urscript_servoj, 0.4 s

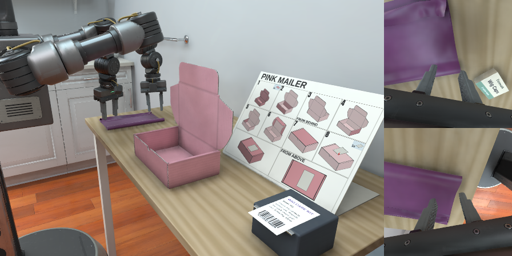R joints 106 2 -98 123 -68 6 99, 359 12 57, 0 13 -99, -92 -39 -5, 43. L joints 105 2 -107 79 -69 20 53, 561 7 58, -1 -13 -99, 90 -43 5, 43. Torso joints 606. Base. Camera 69 -1195 425, 46 82 -34, 87 -49 0
servoj([1.8576, 0.0359, -1.7100, 2.1512, -1.1895, 0.1037, 1.7283]) # right
rq_move(154) # right
servoj([1.8283, 0.0432, -1.8710, 1.3732, -1.2046, 0.3466, 0.9188]) # left
rq_move(156) # left
set_torso([0.606])
set_base([0.000, 0.000, 0.0000])

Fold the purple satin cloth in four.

servoj([1.8225, 0.0860, -1.7154, 2.1896, -1.1917, 0.0600, 1.9525]) # right
rq_move(175) # right
servoj([1.7765, 0.0318, -1.8127, 1.3511, -1.2270, 0.2957, 1.1688]) # left
rq_move(177) # left
set_base([0.000, 0.000, 0.0005])
